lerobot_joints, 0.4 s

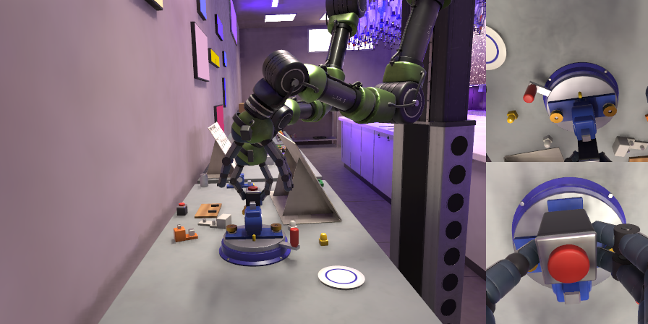R joints -40 23 68 -34 -70 -118, 547 96 141, -2 0 -100, -96 27 1, 33, tips 0 -25 144, 12 25 147, -12 25 147. L joints 16 16 93 28 -80 136, 601 321 233, 0 0 -100, 86 -50 0, 126, tips 0 75 145, 12 -74 147, -12 -74 147. Torso joints 842. Base. Camera 797 1049 415, -23 -96 -18, -97 24 -4
{"right_j1.pos": -40.1, "right_j2.pos": 22.6, "right_j3.pos": 67.9, "right_j4.pos": -34.1, "right_j5.pos": -69.6, "right_j6.pos": -118.4, "right_grip.pos": 27, "right_thumb_x.pos": 0.0, "right_thumb_y.pos": -25.3, "right_thumb_z.pos": 144.4, "right_index_x.pos": 11.5, "right_index_y.pos": 25.3, "right_index_z.pos": 146.7, "right_middle_x.pos": -11.5, "right_middle_y.pos": 25.3, "right_middle_z.pos": 146.6, "left_j1.pos": 16.4, "left_j2.pos": 16.0, "left_j3.pos": 92.8, "left_j4.pos": 28.3, "left_j5.pos": -80.1, "left_j6.pos": 135.7, "left_grip.pos": 100, "left_thumb_x.pos": 0.0, "left_thumb_y.pos": 75.2, "left_thumb_z.pos": 145.4, "left_index_x.pos": 11.5, "left_index_y.pos": -74.1, "left_index_z.pos": 146.5, "left_middle_x.pos": -11.5, "left_middle_y.pos": -74.1, "left_middle_z.pos": 146.5, "t1.pos": 841.6, "forward.pos": 0.0, "left.pos": 0.0, "turn_left.pos": 0.0}

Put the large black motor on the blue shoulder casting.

{"right_j1.pos": -39.5, "right_j2.pos": 24.1, "right_j3.pos": 63.9, "right_j4.pos": -33.1, "right_j5.pos": -68.0, "right_j6.pos": -118.5, "right_grip.pos": 15, "right_thumb_x.pos": 0.0, "right_thumb_y.pos": 0.8, "right_thumb_z.pos": 134.4, "right_index_x.pos": 11.5, "right_index_y.pos": 1.5, "right_index_z.pos": 137.7, "right_middle_x.pos": -11.5, "right_middle_y.pos": 1.4, "right_middle_z.pos": 137.7, "left_j1.pos": 16.4, "left_j2.pos": 16.0, "left_j3.pos": 92.8, "left_j4.pos": 28.3, "left_j5.pos": -80.1, "left_j6.pos": 135.7, "left_grip.pos": 100, "left_thumb_x.pos": 0.0, "left_thumb_y.pos": 75.2, "left_thumb_z.pos": 145.4, "left_index_x.pos": 11.5, "left_index_y.pos": -74.1, "left_index_z.pos": 146.5, "left_middle_x.pos": -11.5, "left_middle_y.pos": -74.1, "left_middle_z.pos": 146.5, "t1.pos": 841.7, "forward.pos": 0.0, "left.pos": 0.0, "turn_left.pos": 0.0}
